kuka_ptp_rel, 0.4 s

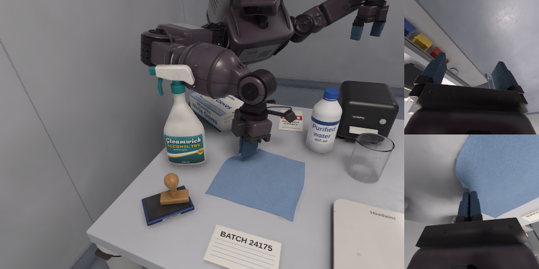R joints 135 83 -91 86 -86 85 -57, 831 -367 37, 0 -10 -99, 100 1 0, 2. L joints 82 119 -10 133 -58 92 -126, 553 315 194, 0 0 -100, 0 100 0, 94. Torso joints 21. Camera 1266 -631 422, -80 26 -55, 35 93 -7

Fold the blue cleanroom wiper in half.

R: PTP_REL {A1 1.63, A2 -7.44, A3 -1.91, A4 -10.66, A5 -1.26, A6 1.62, A7 -14.09}
R: GRIP(5.2)
L: PTP_REL {A1 0.22, A2 0.25, A3 -0.56, A4 0.00, A5 -0.01, A6 -0.27, A7 -0.24}
